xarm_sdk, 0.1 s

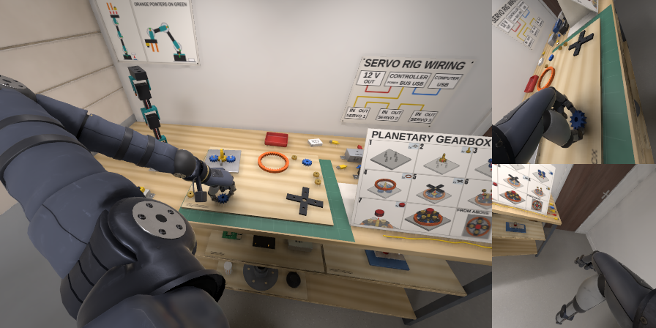R 388 -434 268, 0 0 -100, 100 0 0, 96, tips 15 -12 123, 21 106 124, 4 106 125, -13 107 122, -28 104 102. L 317 468 25, 2 14 -99, -98 22 1, 18, tips 15 -23 124, 15 -69 125, 6 -43 71, -10 -40 63, -21 -39 56. Base. Head 52 40. Camera 103 67 547, 47 60 -64, 79 -62 0
right.set_servo_cartesian([388.1, -433.9, 268.1, -180.0, 0.0, 90.0])
right.set_gripper_position(850)
right.move_thumb(14.9, -12.0, 123.1)
right.move_index(21.1, 105.6, 124.2)
right.move_middle(3.9, 106.2, 125.3)
right.move_ring(-12.5, 106.7, 121.6)
right.move_little(-28.2, 104.4, 102.2)
left.set_servo_cartesian([316.8, 468.1, 25.1, 179.6, 8.0, -102.7])
left.set_gripper_position(155)
left.move_thumb(15.1, -23.3, 123.7)
left.move_index(15.0, -68.5, 124.7)
left.move_middle(6.3, -43.1, 71.1)
left.move_ring(-9.8, -40.4, 62.6)
left.move_little(-21.0, -39.4, 56.4)
base.move(0.0, 0.0, 0.0)
head.move(51.9, 39.9)

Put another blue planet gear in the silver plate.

right.set_servo_cartesian([388.1, -434.0, 268.0, -180.0, 0.0, 90.0])
left.set_servo_cartesian([316.9, 468.1, 36.0, 179.6, 8.0, -102.7])
left.set_gripper_position(26)
left.move_thumb(17.0, -45.0, 117.8)
left.move_index(18.0, -48.5, 118.4)
left.move_middle(6.3, -43.2, 68.8)
left.move_ring(-9.8, -40.5, 60.2)
left.move_little(-20.5, -40.5, 54.9)
